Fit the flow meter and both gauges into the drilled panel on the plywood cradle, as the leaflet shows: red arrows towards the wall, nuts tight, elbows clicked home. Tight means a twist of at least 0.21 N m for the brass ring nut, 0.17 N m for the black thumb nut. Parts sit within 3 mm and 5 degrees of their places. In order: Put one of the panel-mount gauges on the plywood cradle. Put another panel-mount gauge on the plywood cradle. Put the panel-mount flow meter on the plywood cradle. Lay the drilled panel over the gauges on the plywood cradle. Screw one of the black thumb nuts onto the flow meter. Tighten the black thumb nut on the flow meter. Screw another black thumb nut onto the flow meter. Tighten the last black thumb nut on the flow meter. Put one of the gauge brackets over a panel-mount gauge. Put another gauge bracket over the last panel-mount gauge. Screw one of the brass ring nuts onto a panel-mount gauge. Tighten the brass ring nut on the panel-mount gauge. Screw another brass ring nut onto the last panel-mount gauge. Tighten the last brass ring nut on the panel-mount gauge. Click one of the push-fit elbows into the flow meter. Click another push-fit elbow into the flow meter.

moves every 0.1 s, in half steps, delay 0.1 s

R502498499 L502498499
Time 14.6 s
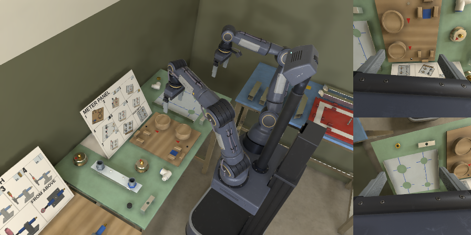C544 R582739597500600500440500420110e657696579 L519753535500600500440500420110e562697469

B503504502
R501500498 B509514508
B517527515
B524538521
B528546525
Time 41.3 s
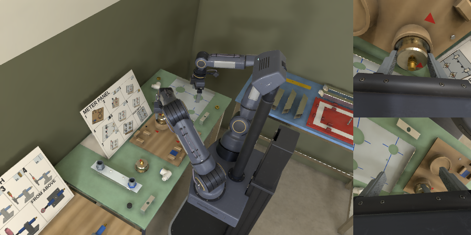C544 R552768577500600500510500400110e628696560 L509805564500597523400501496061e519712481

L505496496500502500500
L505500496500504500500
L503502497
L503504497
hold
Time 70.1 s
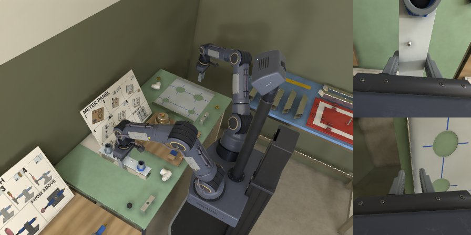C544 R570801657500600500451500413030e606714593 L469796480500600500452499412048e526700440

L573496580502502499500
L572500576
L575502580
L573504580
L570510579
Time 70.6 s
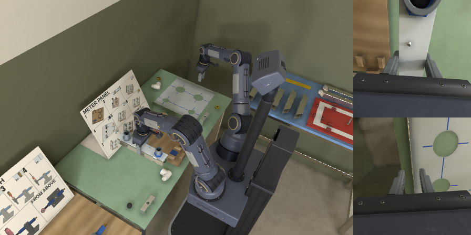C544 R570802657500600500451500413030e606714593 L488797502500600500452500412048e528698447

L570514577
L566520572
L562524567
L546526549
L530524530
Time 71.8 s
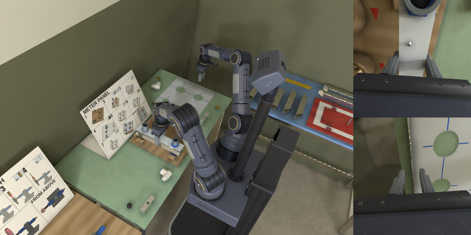C544 R570802657500600500451500413030e606714593 L506806522500600500451500413048e527700462

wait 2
L501510498
L502522499500502500500
L501524498
L501518498
L501516496
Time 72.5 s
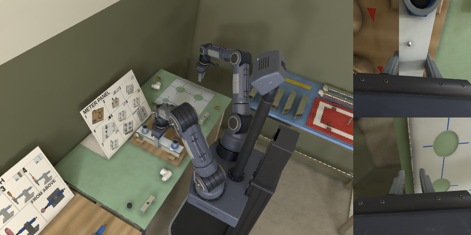C544 R570802657500600500451500413030e606714593 L506810522500600500451500413048e525702465

L503516495
hold
hold
hold
L501502498499500498525
hold
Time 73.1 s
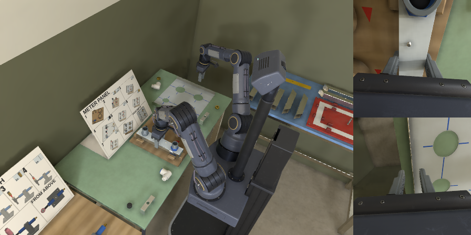C544 R570802657500600500451500413030e606714593 L506813522499600500451500413048e525702466

hold
hold
hold
hold
L501488496
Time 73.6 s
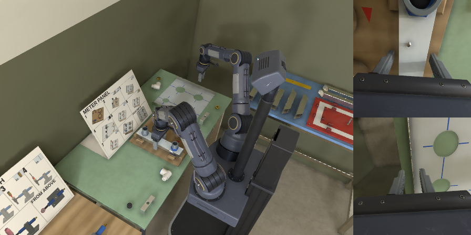C544 R570802657500600500451500413030e606714593 L506814522500600500451500413073e525703466

L501466496
L506450506
L513446523
L525448547500500500460
L537452572500500500460
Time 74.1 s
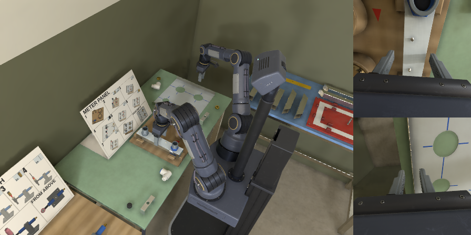C544 R570802657500600500451500413030e606714593 L508804526500600500451500413073e528700464

L547462590500500500460
L553474599
L554486601500500500461
L551492599
L552498601
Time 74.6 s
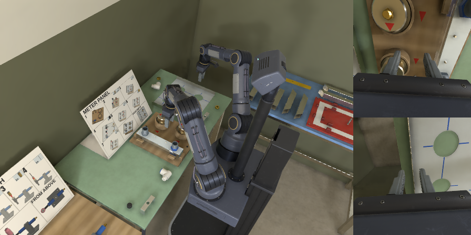C544 R570802657500600500451500413030e606714593 L521796551500600499451499413033e533705483

L552504601
L552512601
L547518592
L541520577
L527518552
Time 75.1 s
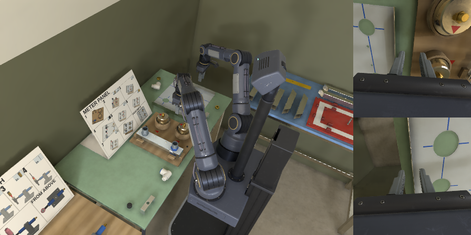C544 R570802657500600500451500413030e606714593 L534799577500600499451499413030e539718505

L515514529
hold
hold
hold
L499498498
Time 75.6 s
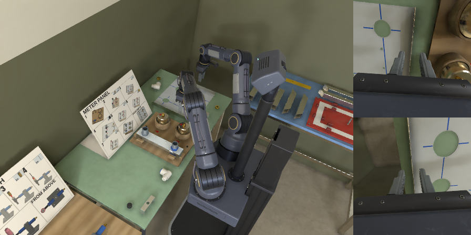C544 R570802657500600500451500413030e606714593 L537802583500600500451500413030e541721508

R498500499 L498500501
R487510506 L487512506
R474524512 L476524510
R469532516 L469532514
R469536516 L469536516
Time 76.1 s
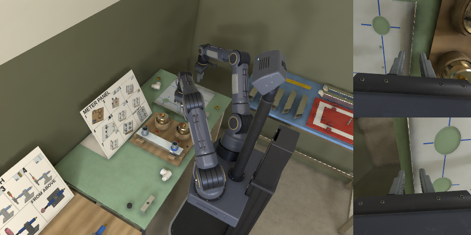C544 R567804659500600500451500413030e604717596 L534804585500600500451500413030e540723510

R480542510 L480542508
R490546503e494528523 L490548503
R499544498e500524519 L499546498
R501538498e496520514 L501538498
R501522498e495512510 L501522498
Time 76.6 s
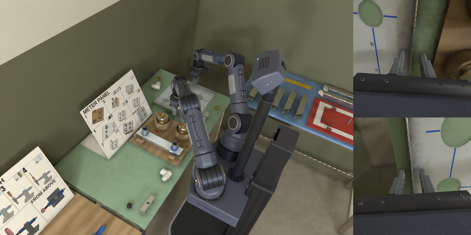C544 R562817662500600500451500413030e600725602 L530817587500600500451500413030e537731514

R501506498
hold
R501498498500500500470 L501498496502500499470
hold
hold
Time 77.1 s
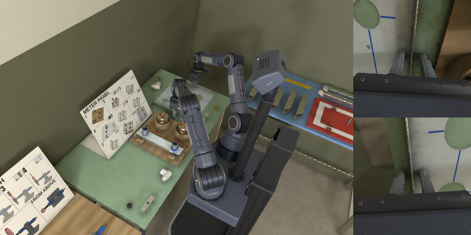C544 R563819662500600500451500413030e600725602 L530819587500600500451500413030e537731514

hold
hold
hold
hold
hold
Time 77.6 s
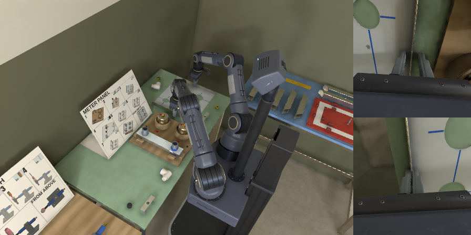C544 R563819662500600500451500413002e600725602 L529819587500600500451500413010e537731514

hold
hold
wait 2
R501474498 L499476496
R501450498 L499452496
R500422500 L499426496
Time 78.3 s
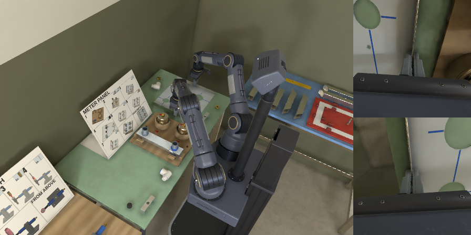C544 R563817661501600500451500413002e601723601 L529817588500600500451500413002e537730513

R501410498 L501412496
R499416490 L498418488
R493434477 L494436475
R486442456 L486444454e483460459
R481442439 L479444438
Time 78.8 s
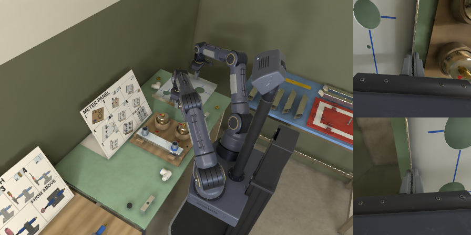C544 R562801659501600500451500413002e602717596 L529801585500600500451500413002e538723509

R477448425501500502500 L476450424
R476454422 L475456420
R475462420 L475464418500500500500
R475466418 L474468414
R474472416 L474474414
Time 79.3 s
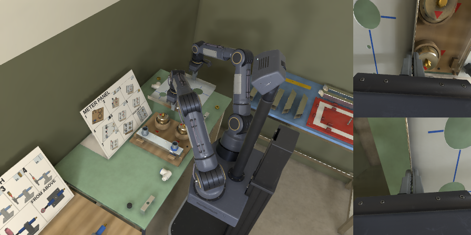C544 R555790638501600500451500413002e607706583 L522789565500600500451500413002e533707487

R474474414 L473476412
R474478416 L473480412
R474480414 L472484410
R474484414 L472486410
R474488414 L473488412
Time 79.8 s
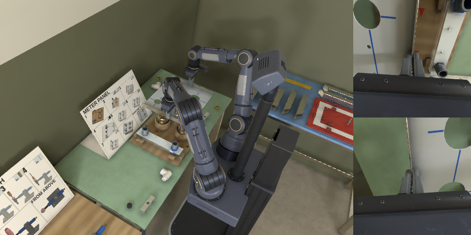C544 R548786616501600500451500413002e610700575 L515785542500600501451500413002e532699468

R473490412 L472492410
R473494412 L472496410
R471498413 L470500409
R472502415 L470504411
R474510416 L473512412
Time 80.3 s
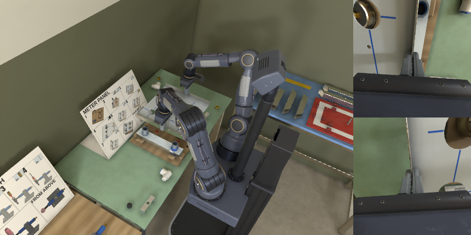C544 R540786593501600500451500413002e609699571 L507786519500600501451500413002e534696450

R475516420 L475518418
R479524433 L479524431
R484530448 L484530446
R494532473 L493534469
R499528490 L498530488
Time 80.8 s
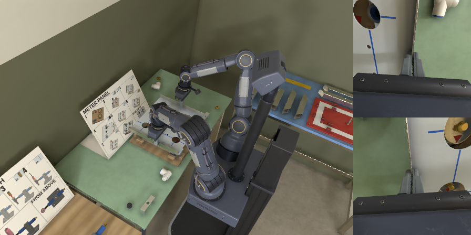C544 R535793576501600500451500413002e604699571 L502793502500600501451500413002e535696442

R502516499 L501516498
hold
R502494501
hold
L502496499
R503500503 L502502499
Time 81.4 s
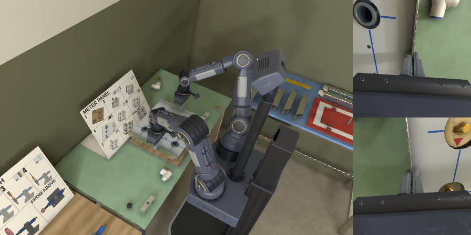C544 R534797575501600499451500413002e602700572 L502797501500600500451500413002e534696443

R503508503 L502508499
R503512503 L502512499
R502512501 L502514499
R502510501 L501514498
R501510502 L499512498
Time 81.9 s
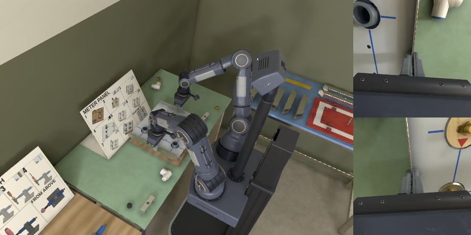C544 R535801575501600499451500413002e600700573 L502801502500600500451500413002e532697445

R501510502 L499510498
R502510501 L499510498
R502508501 L501510498
R502506501 L501508498
L502504499
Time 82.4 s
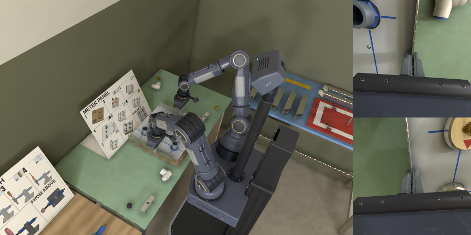C544 R535805575501600499451500413002e598701573 L502805501500600500451500413002e530697447

hold
R502494501
L501496498
R502494499 L502494499500500500500
hold
hold
hold
L502494499
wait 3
R501494498500500500523 L501494498500500500523
R501498498 L501498498
hold
